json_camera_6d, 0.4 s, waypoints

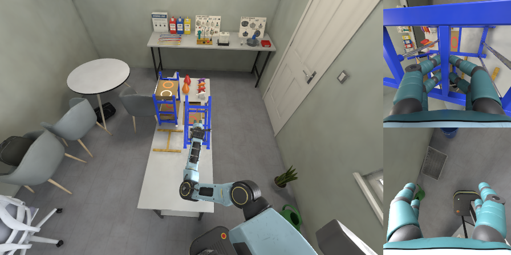R 710 975 508, 13 68 73, -90 39 -20, 112, tips 19 -66 131, 19 66 131, -19 66 131, -19 -66 131. L 42 -13 1139, 2 -25 97, -4 97 25, 8, tips 19 9 130, 19 -14 132, -19 -14 132, -19 9 129. Base. Camera 1262, 1 -60 -80
{"right": {"position": [0.710, 0.975, 0.508], "rotation": [0.420, 0.627, -0.656, -0.899, 0.389, -0.203], "gripper": 0.112, "thumb": [0.019, -0.066, 0.131], "index": [0.019, 0.066, 0.131], "middle": [-0.019, 0.066, 0.131], "ring": [-0.019, -0.066, 0.131]}, "left": {"position": [0.042, -0.013, 1.139], "rotation": [0.999, 0.040, -0.011, -0.036, 0.966, 0.255], "gripper": 0.008, "thumb": [0.019, 0.009, 0.130], "index": [0.019, -0.014, 0.132], "middle": [-0.019, -0.014, 0.132], "ring": [-0.019, 0.009, 0.129]}, "base": [0.000, 0.000, 0.000]}

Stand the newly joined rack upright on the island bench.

{"right": {"position": [0.711, 0.976, 0.508], "rotation": [0.420, 0.628, -0.655, -0.899, 0.388, -0.204], "gripper": 0.112, "thumb": [0.019, -0.066, 0.131], "index": [0.019, 0.066, 0.131], "middle": [-0.019, 0.066, 0.131], "ring": [-0.019, -0.066, 0.131]}, "left": {"position": [0.037, 0.153, 1.103], "rotation": [0.999, 0.042, -0.013, -0.026, 0.797, 0.603], "gripper": 0.000, "thumb": [0.019, -0.006, 0.123], "index": [0.019, 0.022, 0.107], "middle": [-0.019, 0.021, 0.109], "ring": [-0.019, -0.017, 0.114]}, "base": [0.000, 0.000, 0.000]}
